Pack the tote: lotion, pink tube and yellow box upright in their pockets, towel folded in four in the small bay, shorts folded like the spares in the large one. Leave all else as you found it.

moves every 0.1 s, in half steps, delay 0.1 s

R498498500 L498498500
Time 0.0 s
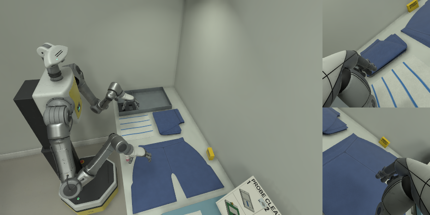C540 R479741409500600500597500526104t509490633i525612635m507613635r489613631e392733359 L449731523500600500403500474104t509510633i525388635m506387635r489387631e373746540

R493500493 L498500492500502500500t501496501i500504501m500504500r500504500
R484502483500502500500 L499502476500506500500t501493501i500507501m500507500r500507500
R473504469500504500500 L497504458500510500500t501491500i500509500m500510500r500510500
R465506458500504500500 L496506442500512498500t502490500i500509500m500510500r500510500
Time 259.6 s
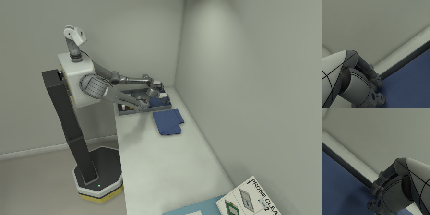C540 R527767600528596508589471536011t516536635i524563635m506563635r489563632e471703501 L512768650527596508408528474014t515467636i525438635m507437636r489437631e399707599

R474424493494494511500t500501500 L474426491498500509500t501496499
R466428493494496511500 L465430491496500509500
R457432490496496509500 L457434488496500511500
R450438486496496509500 L448440486496500511500
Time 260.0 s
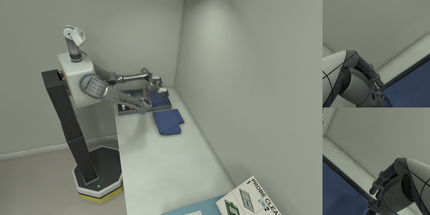C540 R521751598521598506589478540009t516538634i524563635m506563635r489563632e477701496 L506753649521597506406522473008t516462634i525438635m507437636r489437631e392711602

R447442482496496509500e514490489 L446442485496500511500
R445446481496496511500e513490493 L445444483496500511500
R445448483496498511500e508492498 L445442483498500511500
R446452487496498509500 L446446485498500509500
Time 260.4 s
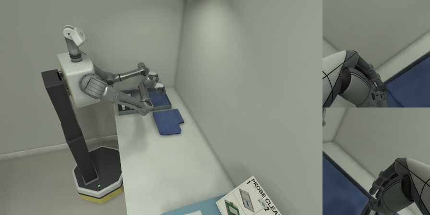C540 R510739595515599505589484543009t517538634i524563635m506563635r489563632e480700492 L495741646514599504405515473008t517462634i525438635m507437636r489437631e384713605

R449454488495498507500 L448448486496500509500
R455460489495498507500 L455456489496500509500
R463464489497498507500 L465462489497502507500
R471472490497498507500 L472470492499502506500
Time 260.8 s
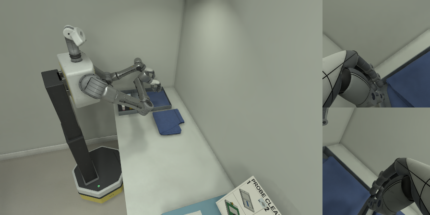C540 R499729592509600503589491545009t517538634i524563635m506563635r489563632e480699492 L483729643509600503404509472008t517462634i525438635m507437636r489437631e378714608

R480480492 L478478494499500504500
R489488496 L487488497
L495494497498500502500
hold
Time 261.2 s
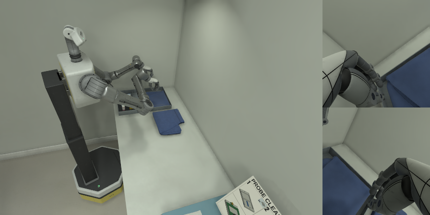C540 R495725591507600502589493546009t517538634i524563635m506563635r489563632e480699492 L480726642507600502404507473008t517462634i525438635m507437636r489437631e377714609

R499498496
Rt500499500i500501500m500501500r500501500 Lt500501500i500498500m500499499r500498500
R495494487t499495500i500504500m500505500r500505500 L494494491t499505500i500495500m500495499r500495500
R491490475502498498500t499492500i500508500m500508500r500508500 L488492482502500498500t499508500i500492500m500492500r500492500
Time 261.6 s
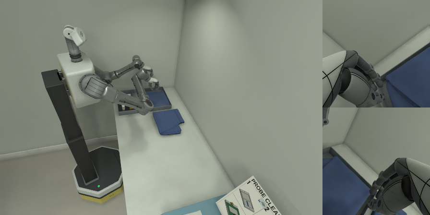C540 R495725591506600502589493546009t516538634i524563635m506563635r489564632e480699492 L480726642506600502404506473009t516462634i525437635m507437635r489437631e378714609

R486486460504496497500t498490500i500510501m500510500r500510500 L482488471503498495500t498510500i500490500m500490500r500490500
R484484450503496495500t498490500i500511501m500510500r500510500e512508459 L478482462503498493500t498510500i500489500m500490500r500489500
R480480441503496493500t498489500i500511500m500511500r500511500e515506452 L472478455503500493500t498511500i500489500m500489500r500489500
R478480433505496493500t498489500i500511500m500511500r500511500 L468478452501500494500t498511500i500489501m500489501r500489500
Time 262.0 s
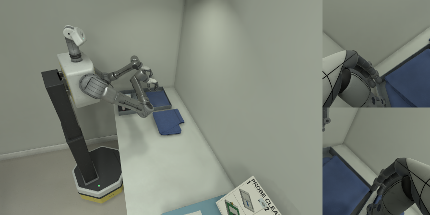C540 R493723584509600504588490547031t515527634i524574636m506574635r489575632e482701486 L476724637509600503405510472031t515473634i525426635m507426635r489425631e374717606

R475478430505494493500t498489500i500510500m500511500r500511500 L465476450500500492500t498511500i500489501m500489501r500490500
R477478427503494493500t498489500i500510500m500510500r500510500 L465476450502498491500t498511500i500489500m500490500r500490500
R476476425503496493500t498489499i500510500m500510500r500510500 L463476448503498493500t498510500i500490500m500490500r500490500
R478476425503496493500t498490499i500511500m500511500r500510500e508502439 L465476448503500493500t498510500i500490500m500490500r500489500
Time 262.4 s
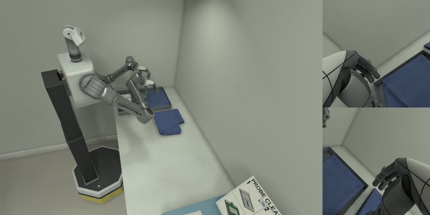C540 R487717568515598509585483551062t512512634i524590636m506590635r489591632e483704470 L469718626516599505406517471063t512488634i525410636m507410636r489409631e367723600

R478476425505494493500t498490500i500511500m500511500r500511500e510498437 L465476448502500491500t498510500i500490500m500489500r500489500
R476476425505494493500t498489500i500511500m500511500r500511500e506500438 L465476448502498491500t498511499i500489499m500489499r500489500
R475476428503496493500t498489500i500510500m500510500r500511499e501500443 L465478448501498494500t498511499i500489499m500489499r500490500
R478478431503496493500t499490499i500507500m500510500r500510499e499498443 L465478450501500494500t498510499i500493500m500490500r500491500
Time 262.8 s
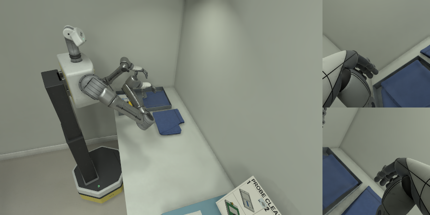C540 R483713554519597513582477553088t510500634i525603636m506603635r489603632e484705459 L462714617522597507407523471086t510500634i525398636m507398636r489397632e362727595

R479482439503496495500i500505499e499498447 L468480455501500494500r500494500
R481488449501496496500r500503500e495502456 L472484463501500496500i500497500
R479488468501494496500e447550480 L480486473502500498500
R485488477502496498500e378610503 L486492480502500498500
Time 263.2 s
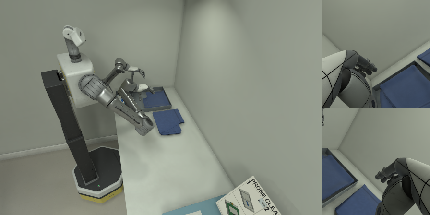C540 R479709541523596516579472554104t509490633i524610636m506612635r489613631e483705448 L456709607527596509409528470104t509510633i525389635m507388636r489387632e359730590

R494494481500502498500e380600512 L489494488
R500500488e438546509
hold
hold
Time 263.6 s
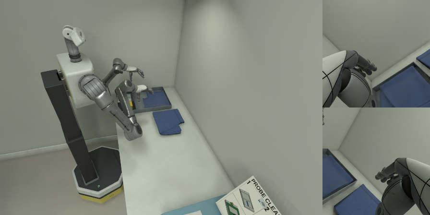C540 R478707538524596517578471555104t509490633i524609636m506612635r489613631e464721449 L454708604528596509409529471104t509510633i525388635m507388636r489387632e358731588

hold
hold
hold
R494498499
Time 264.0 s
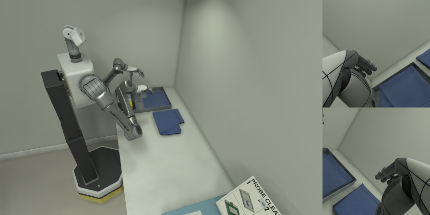C540 R478708538524596517578471555104t509490633i524609636m506612635r489613631e464722449 L454708604528596509409529471104t509510633i525388635m507388636r489387632e358731588

hold
hold
hold
R498498500
hold
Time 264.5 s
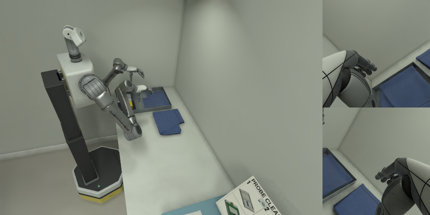C540 R478708538524596517578471555104t509490633i524609636m506612635r489613631e464722449 L454708604528596509409529471104t509510633i525388635m507388636r489387632e358731588

hold
hold
hold
hold
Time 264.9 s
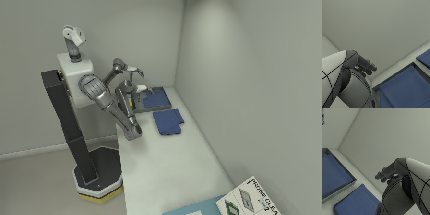C540 R478708538524596517578470555104t509490633i524609636m506612635r489613631e464722449 L454708604528596509409529471104t509510633i525388635m507388636r489387632e358731588

hold
hold
hold
hold
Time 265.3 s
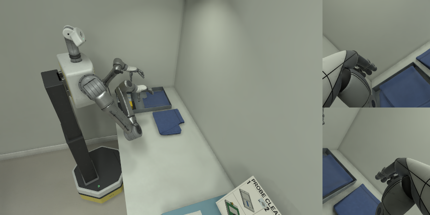C540 R478708538524596517578470555104t509490633i524609636m506612635r489613631e464722449 L454708604528596509409529471104t509510633i525388635m507388636r489387632e358731588

done
